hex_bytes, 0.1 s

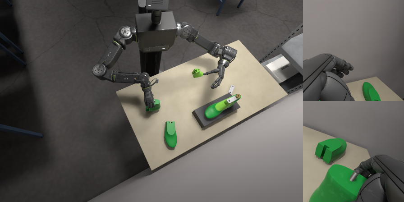R 42 988 372, 27 96 -11, 5 -13 -99, 41, tips 13 10 104, 18 64 105, 3 64 105, -10 65 102, -23 59 92. L 374 777 447, -78 54 -31, -29 13 95, 81, tips 13 10 103, 18 -89 104, 3 -89 105, -11 -90 102, -24 -88 86. Base. Camera 1099, 3 93 37, 100 -3 0

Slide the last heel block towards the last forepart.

83F7F87FD7F9805820ABB800800800800800800800800800800800800800800800800800800800800800000800800800800800800800800800800800800800800800800800800
